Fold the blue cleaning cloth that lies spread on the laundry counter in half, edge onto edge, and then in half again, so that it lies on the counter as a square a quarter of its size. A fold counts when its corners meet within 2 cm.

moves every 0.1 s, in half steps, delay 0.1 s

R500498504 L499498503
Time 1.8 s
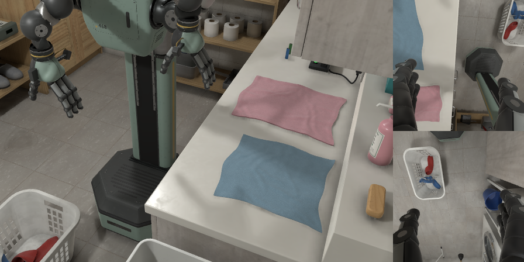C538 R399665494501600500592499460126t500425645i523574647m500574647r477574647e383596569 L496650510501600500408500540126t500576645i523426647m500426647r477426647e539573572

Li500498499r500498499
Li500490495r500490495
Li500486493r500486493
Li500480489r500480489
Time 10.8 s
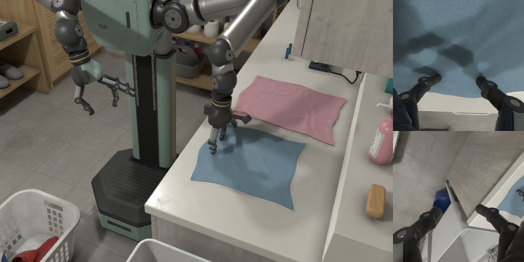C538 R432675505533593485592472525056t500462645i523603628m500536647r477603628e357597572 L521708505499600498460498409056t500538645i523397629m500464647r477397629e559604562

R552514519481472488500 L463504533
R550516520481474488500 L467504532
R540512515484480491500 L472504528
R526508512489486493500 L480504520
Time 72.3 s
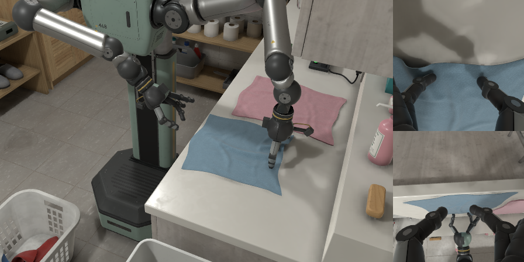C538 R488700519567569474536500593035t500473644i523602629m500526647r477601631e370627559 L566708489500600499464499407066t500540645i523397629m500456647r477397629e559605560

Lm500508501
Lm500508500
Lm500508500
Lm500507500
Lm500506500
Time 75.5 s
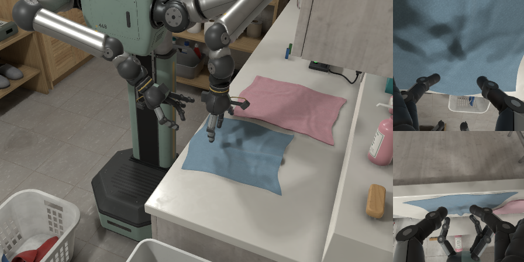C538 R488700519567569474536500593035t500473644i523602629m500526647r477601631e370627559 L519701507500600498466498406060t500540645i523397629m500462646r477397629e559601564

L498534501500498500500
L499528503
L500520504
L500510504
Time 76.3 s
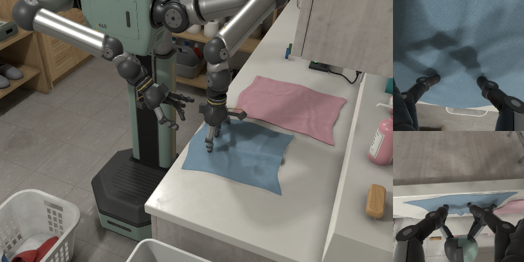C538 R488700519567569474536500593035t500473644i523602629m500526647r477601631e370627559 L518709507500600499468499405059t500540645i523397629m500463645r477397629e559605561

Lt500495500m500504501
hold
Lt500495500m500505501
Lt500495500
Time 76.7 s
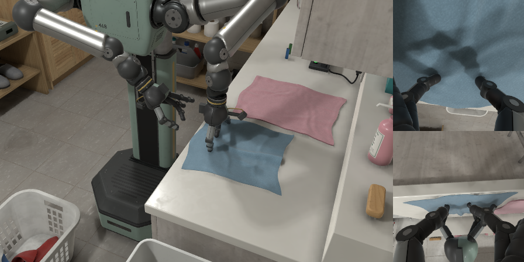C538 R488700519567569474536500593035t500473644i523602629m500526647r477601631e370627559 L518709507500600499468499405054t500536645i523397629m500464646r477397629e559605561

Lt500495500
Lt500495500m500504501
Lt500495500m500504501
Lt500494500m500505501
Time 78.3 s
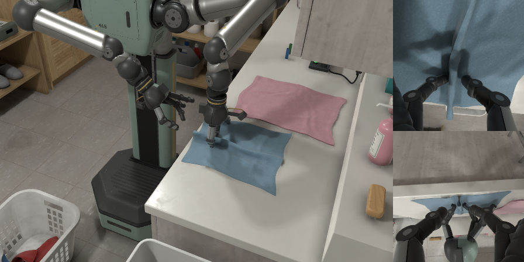C538 R488700519567569474536500593035t500473644i523602629m500526647r477601631e370627559 L518708507500600498468498405017t500512645i523397629m500478646r477397629e559605561

Lt500495500m500504501
Lt500495500m500504500
Lt500495500m500504500
Lt500496500m500504500
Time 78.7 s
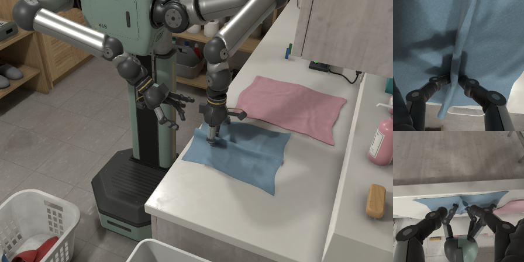C538 R488700519567569474536500593035t500473644i523602629m500526647r477601631e370627559 L518708507500600498468498405006t500507645i523397629m500483646r477397629e559605561

Lt500496501
L500504504t500496501m500503501
Lm500503501
Lt500501500m500504500
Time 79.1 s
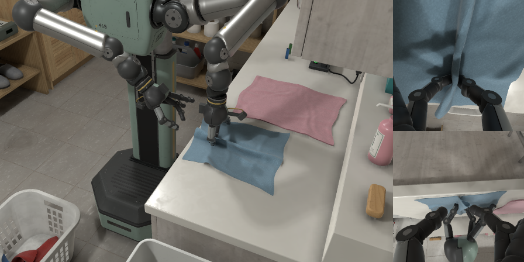C538 R488700519567569474536500593035t500473644i523602629m500526647r477601631e370627559 L518708507499600498468498405000t500503646i523397629m500485647r477397629e559605562

Lm500505500
Lt500494498m500507498r500501501
Lt500486493i500503502m500518492r500505504
Lt500478488i500506505m500529484r500506505
Lt500477486i500506505m500532482r500506505
Li500506505r500506505
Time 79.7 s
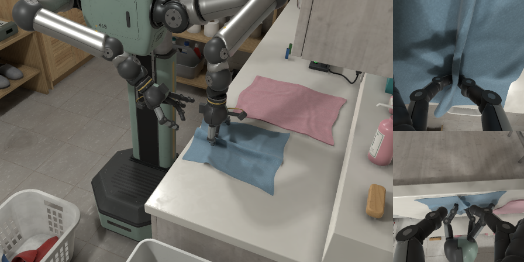C538 R488700519567569474536500593035t500473644i523602629m500526647r477601631e370627559 L518708507499600498468498405000t500503645i523401632m500486646r477402633e559605562

Li500506505r500506505
Li500507505r500507505
Li500507505r500507504
Lr500506504
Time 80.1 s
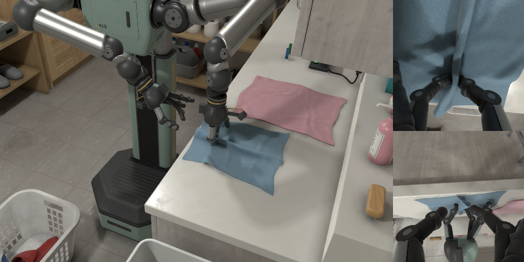C538 R488700519567569474536500593035t500473644i523602629m500526647r477601631e370627559 L518708507499600498468498405000t500503645i523407637m500486646r477407637e560605562

Li500504503r500506504
Lr500507504
Li500501500r500503502
Li500499499
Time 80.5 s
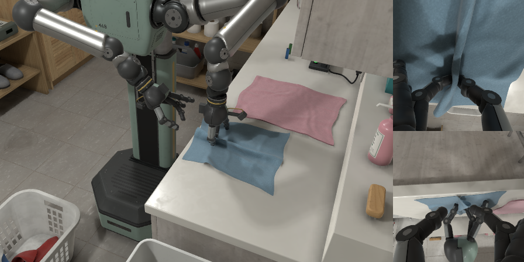C538 R488700519567569474536500593035t500473644i523602629m500526647r477601631e370627559 L518708507499600498468498405000t500503645i523413641m500486646r477417643e560605562

Lr500501500
Lr500500499
hold
Lr500502501
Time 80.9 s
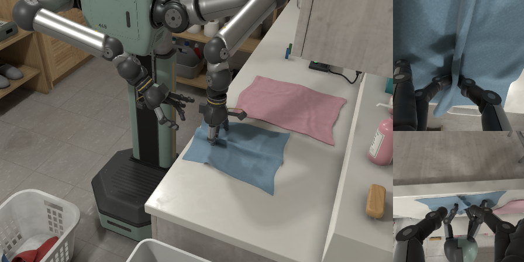C538 R488700519567569474536500593035t500473644i523602629m500526647r477601631e370627559 L518708507499600498468498405000t500503645i523416643m500486646r477417643e560605562

Lr500505502
hold
hold
hold
hold
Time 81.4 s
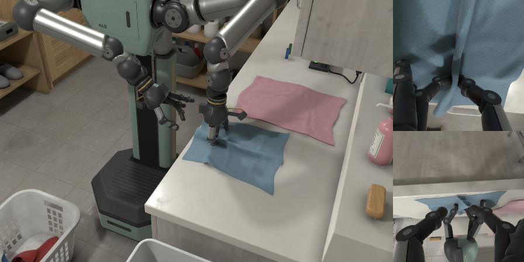C538 R488700519567569474536500593035t500473644i523602629m500526647r477601631e370627559 L518708507499600498468498405000t500503645i523416643m500486646r477422645e560605562

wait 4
L500492504
L500482504
L500484504
hold
hold
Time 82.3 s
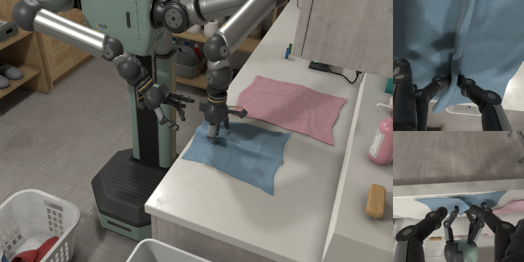C538 R488700519567569474536500593035t500473644i523602629m500526647r477601631e370627559 L518706507499600498468498405000t500503645i523416643m500486646r477422645e559603563

hold
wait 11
R504506500t500496501m500503500
R509512497499498498500t500493501m500507500
R513518495499496496500t500490501m500510500
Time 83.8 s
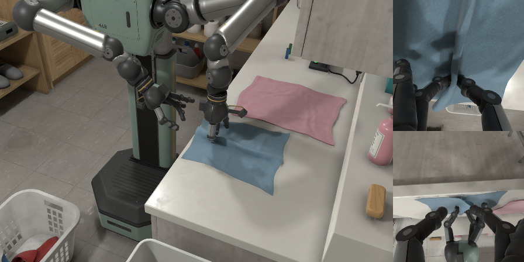C538 R489701518567569474536500593038t500471645i523602629m500527647r477601631e371628558 L518706507500600498468498405000t500503645i523416643m500486646r477422645e559603563

R517522494499496496500t500488500m500511500
R521522492499498496500
R521520492499498496500m500505500
R519514493
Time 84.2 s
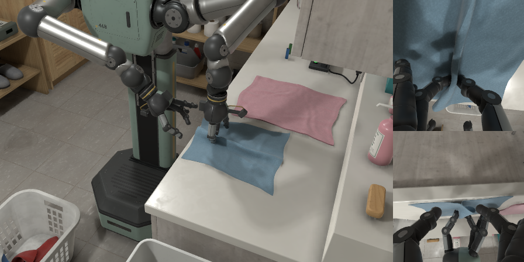C538 R493706516570567475534500594060t500460645i523602629m500538647r477601631e375633558 L518706507500600498468498405000t500503645i523416643m500486646r477422645e559603563

R515508494
R508502499
hold
R499498503
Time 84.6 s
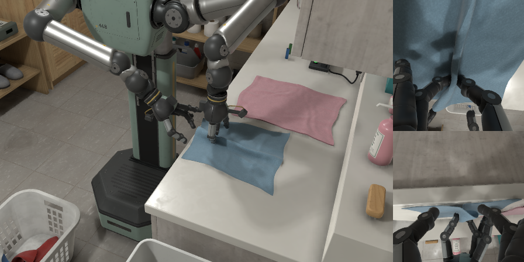C538 R496708515570567476533500594063t500459645i523602629m500539647r477601631e377635558 L518706507500600498468498405000t500503645i523416643m500486646r477422645e559603563

hold
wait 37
R506496500498498494500e506500500 L499494503500512500500
R515492499496496489500e502512499 L499490503500522500500
R524490495495496487500e508524499 L499488503500526500500
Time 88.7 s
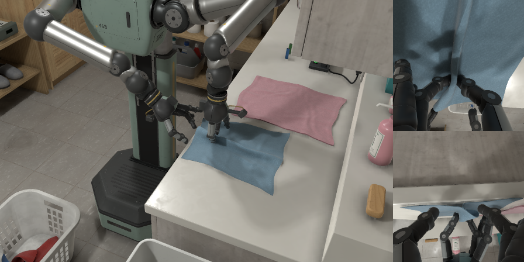C538 R497707514572565476532500595063t500459645i523602629m500539647r477601631e378635558 L518706507499600499462498407000t500503645i523416643m500486646r477422645e559603563

R535490491494496485500e518528497 L499490503498526501500
R539494490496496489500 L501492502498518501500
R541494491497498493500 L501494502500510500500
R535494491498498494500
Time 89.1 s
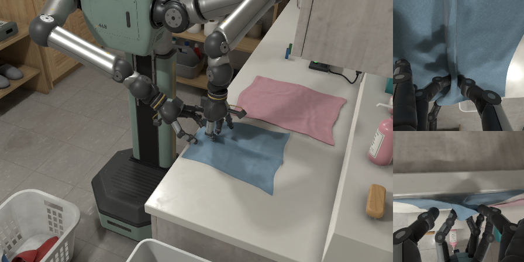C538 R506706512579557476529500596063t500459645i523602629m500539647r477601631e383640557 L518704507499600498448498415000t500503645i523416643m500486646r477422645e559601564

R525496493
R511498496
hold
hold
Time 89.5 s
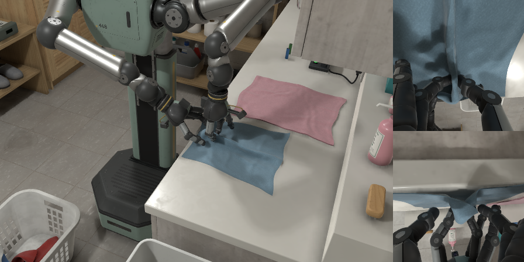C538 R509706510579556476528500596063t500459645i523602629m500540647r477601631e386642558 L518704507499600499448498415000t500503645i523416643m500486646r477422645e559601563

hold
R496498512
R494500519 L499498503
R493500522
R493500522
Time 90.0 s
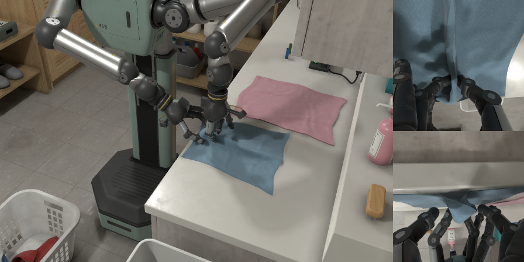C538 R509706513579556476529500596063t500459645i523602629m500540647r477601631e384642558 L518704507499600499448498415000t500503645i523416643m500486646r477422645e559601563

R495498515
hold
R499498503
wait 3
R488498507 L499502503500492500500
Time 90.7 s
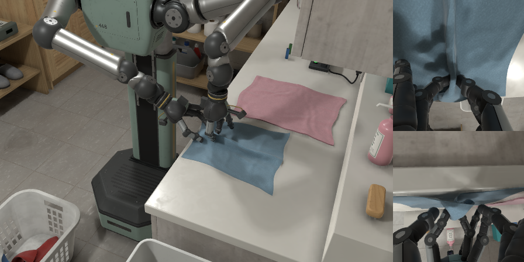C538 R508706514579556476529500596063t500459645i523602629m500540647r477601631e383641558 L518704507499600499448498415000t500503645i523416643m500486646r477422645e559601563

R476498511 L499506503500484500500
R464496513499500503500 L499506503500480500500
R458498514500498504500 L499506503499480498500
R455500510499496509500e475474501 L499506503499480498500
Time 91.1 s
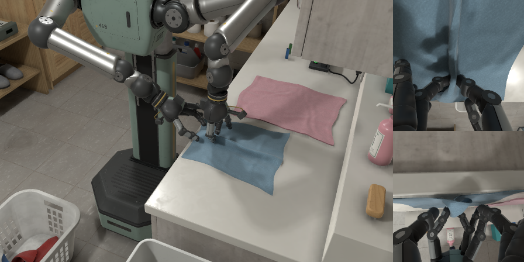C538 R502706516579557476528501596063t500459645i523602629m500540647r477601631e376640558 L518706507499600499458498409000t500503645i523416643m500486646r477422645e559603562

R455502506500494513500 L500508504500482500500
R462502501499494515500 L501512504498488501500
R472504500499496513500 L501514502
R485500499 L499508503500500500500
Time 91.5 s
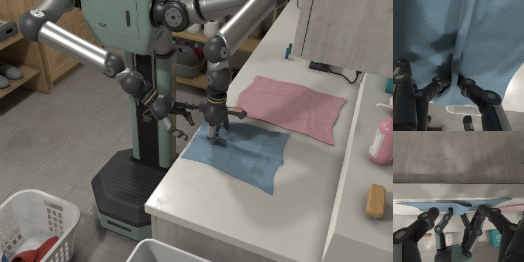C538 R494707517574564479525504597063t500459645i523602629m500540647r477601631e373634558 L518708507499600498468498405000t500503645i523416643m500486646r477422645e560604562

hold
R498500501
hold
hold
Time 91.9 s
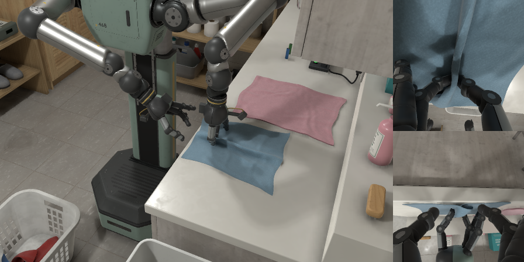C538 R492707517573565479524504597063t500459645i523602629m500540647r477601631e373633558 L518708507499600498468498405000t500503645i523416643m500486646r477422645e560604561

hold
R501498502
hold
R501498502
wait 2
Rt500502500m500498500r500502498 Lt500478487m500531483
Rt500505500m500495500 Lt500492494m500519491r500494497
Rt500509500m500491500 Lt500519500i500489493m500494499r500483491
Rt500511500m500489500 Lt500532501i500483487m500475501r500480488
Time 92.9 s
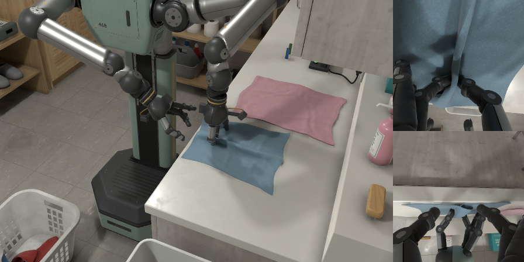C538 R493707517573565479524504597055t500462645i523602629m500535647r477600631e373633558 L518709507499600498468498405000t500505644i523414642m500487645r477416642e560604561

Rt500505500m500497500 Lt500539501m500470501r500484490
Rt500507499i500498502m500490498r500501499 Lt500537500m500471501r500490492
Rt500501500i500501500m500498500r500502498 Lt500531497i500494495m500477500r500494495
Rt500504500m500496500 Lt500515498i500494495m500482500
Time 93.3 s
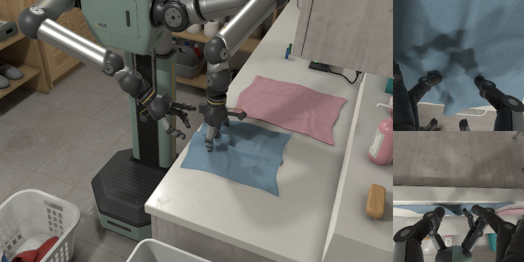C538 R493707517573565479524504597039t500470645i523602630m500526646r477599632e373633558 L518709507500600498468498405065t500544645i523403634m500461645r477400632e560604561

Rt500506499i500499501m500493498 Lt500501500m500486500r500497497
Rt500514497i500496503m500480494r500499500 Lt500494501
Rt500502500i500501499m500500501r500503497 Li500498498m500494501
Rm500506502r500503498 Lt500496501m500498502r500497498
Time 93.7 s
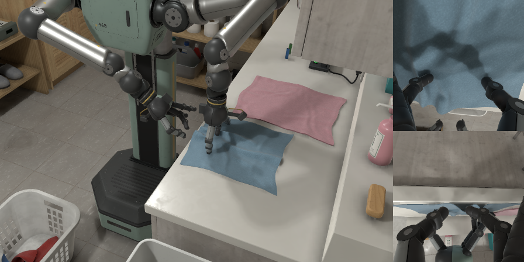C538 R493707517573565479524504597019t500478643i523598633m500515644r477597634e373633558 L518709507500600499468499405077t500545645i523398630m500451645r477400631e560604561

Rr500503498 Li500499499m500500502
Rr500504496 Li500498498m500502502r500498498
Rr500503497 L500504504t500499500i500497497m500503502
Rr500504496 Lm500504502
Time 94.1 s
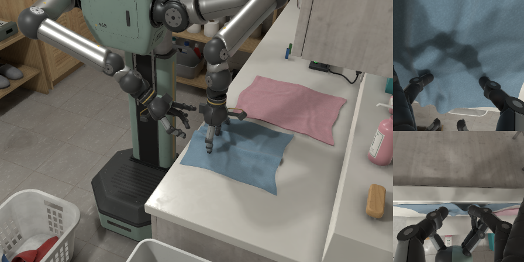C538 R493707517573565479524504597033t500474645i523601631m500525646r477599633e373633558 L518708507500600499468499405073t500543645i523399631m500452646r477397629e559604561

Rr500504496 Lm500505501
Lm500506501
Ri500502498 Lm500507501
Lm500508501
Lm500509501
Lm500510501
Ri500503497 Lm500510500
Lm500509500
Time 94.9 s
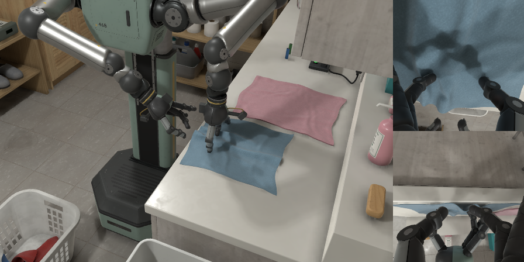C538 R493707517573565479524504597033t500474645i523601631m500525646r477599633e374633558 L518708507500600499468499405068t500543645i523399631m500458647r477397629e559604561

Lm500508500
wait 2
Lm500504501
Lm500503501
Lm500502501
hold
Lm500501501
hold
Lm500500501
hold
Lm500500501
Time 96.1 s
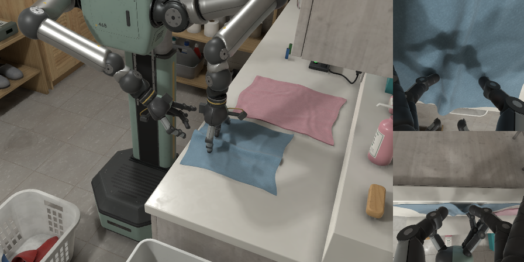C538 R493707517573565479524504597033t500474645i523601631m500525646r477599633e373633558 L518708507500600499468499405065t500543645i523399631m500460647r477397629e559604561

Lm500499501
hold
hold
Lm500499501
Lm500498502
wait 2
Lm500498501
Lm500497501
hold
L499504503
L499488503
L498472505m500497500
L484458508m500500499
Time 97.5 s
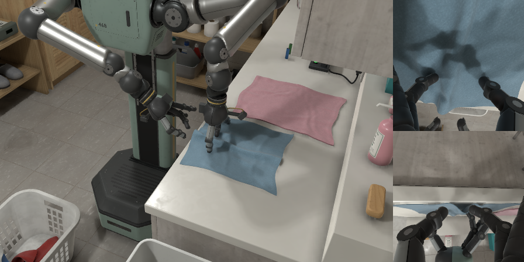C538 R493707517573565479524504597033t500474645i523601631m500525646r477599633e373633558 L518707507500600499468499405067t500543645i523399631m500458648r477397629e559603562

L467458514m500501499
L459476517
L462494518
L475500514
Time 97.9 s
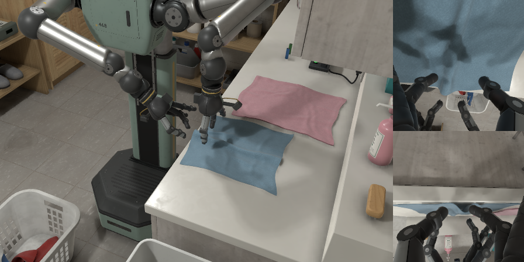C538 R493707517573565479524504597033t500474645i523601631m500525646r477599633e373633558 L512700510500600498468498405066t500543645i523399631m500459647r477397629e558601562

L491500505
hold
hold
hold
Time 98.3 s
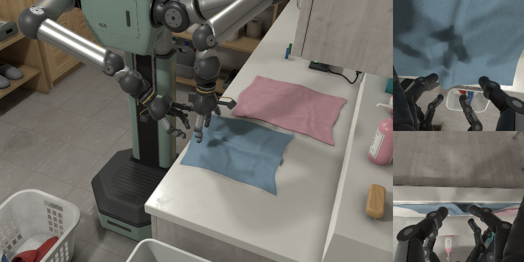C538 R493707517573565479524504597033t500474645i523601631m500525646r477599633e373633558 L510701510499600498468498405066t500543645i523399631m500459647r477397629e558601561

hold
hold
R497498503
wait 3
L500504506500502500500t500497500i500498498m500503500
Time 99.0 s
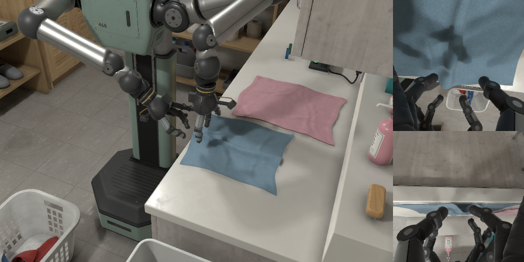C538 R492707517573565479524504597033t500474645i523601631m500525646r477599633e373633558 L510701510499600498468498405066t500543645i523399631m500459647r477397629e558601561

L501510508t500495500m500505500
L501512508500502500500m500505500
L502512510500504500500t500495500m500505500
L500512511t500495500m500505500
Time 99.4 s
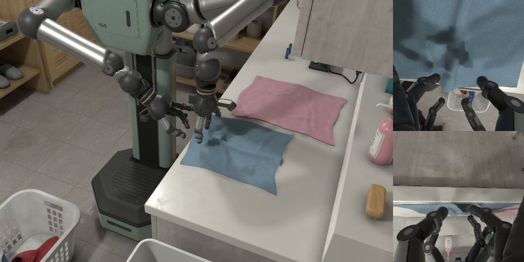C538 R492707517573565479524504597033t500474645i523601631m500525646r477599633e373633558 L510704512499600499466498406057t500539645i523400632m500464647r477397629e559602561

L499510509500502500500t500499500m500501500
L500512506t500494499i500498498m500509498r500502502
L501514504t500499500i500497497m500502500r500500501
L501516502t500497499i500497498m500505499
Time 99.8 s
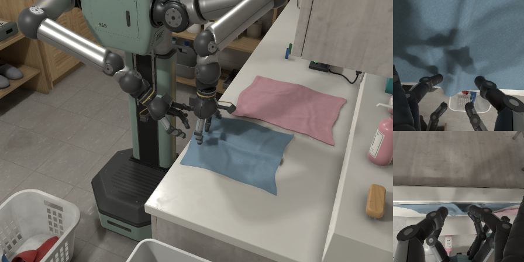C538 R492707517573565479524504597033t500474645i523601631m500525646r477599633e373633558 L510706513499600499465498406048t500535645i523400632m500469646r477398629e559603561

L499516503t500499500i500496496m500498501
L499510503i500497497
Lr500499499
hold
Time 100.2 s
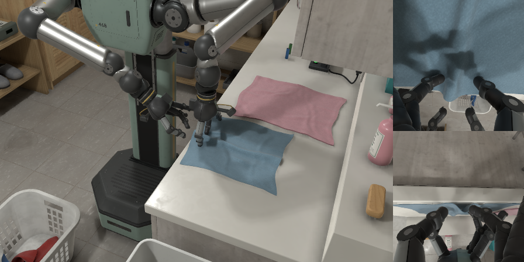C538 R492707517573565479524504597033t500474645i523601631m500525646r477599633e373633558 L510709512499600499465499406046t500534645i523398629m500470646r477399630e559605560

L499504503498500501500m500497501
Lr500498498
Lm500497502
Lt500499500m500499501
Lt500495500m500503501
hold
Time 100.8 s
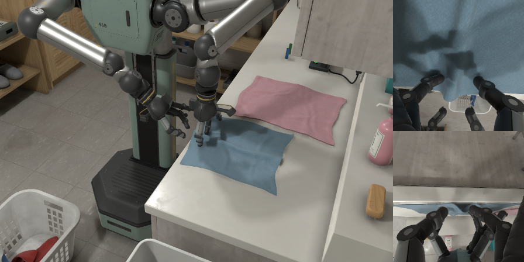C538 R492707517573565479524504597033t500474645i523601631m500525646r477599633e373633558 L510709512499600499465498406046t500533645i523397629m500469646r477399631e559605560

Lm500503501r500498498
Lt500496500m500504501
Lt500496500
Lt500496500m500503501r500498498
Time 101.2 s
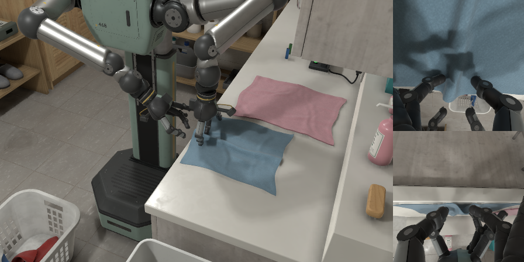C538 R492707517573565479524504597033t500474645i523601631m500525646r477599633e373633558 L510709513499600499465499406038t500528645i523397629m500472646r477399631e559605560

Lt500496500m500503501
Lt500496500m500503501
Lt500496500m500503501
Lt500496500m500503501
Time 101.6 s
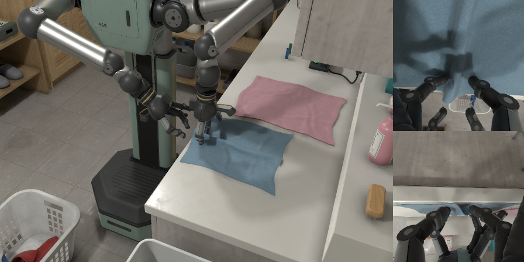C538 R492707517573565479524504597033t500474645i523601631m500525646r477599633e373633558 L510709513499600499465499406031t500524645i523397629m500476646r477400631e559605560

Lt500496500m500503501
Lt500496500m500503501
Lt500496500m500503501
Lt500496500m500503501
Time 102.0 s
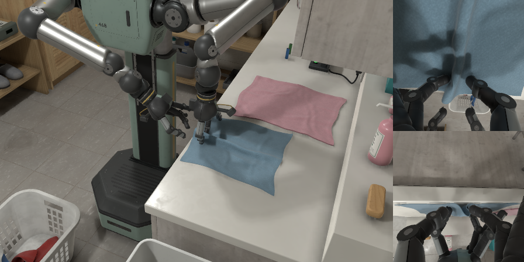C538 R492707517573565479524504597033t500474645i523601631m500525646r477599633e373633558 L510709512499600498465498406022t500520645i523397629m500480646r477400631e559605560

Lt500496500m500503501
Lt500496500m500503501
Lt500496500m500503501
Lt500496500m500503501
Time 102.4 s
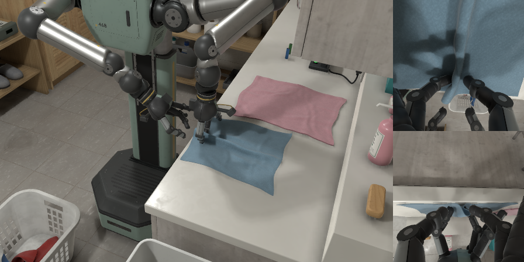C538 R492707517573565479524504597033t500474645i523601631m500525646r477599633e373633558 L510709512499600498465498406014t500516644i523397629m500484645r477400631e559605560

Lt500496500m500503501
Lt500496500m500503501
Lt500496501m500503501
Lm500503501
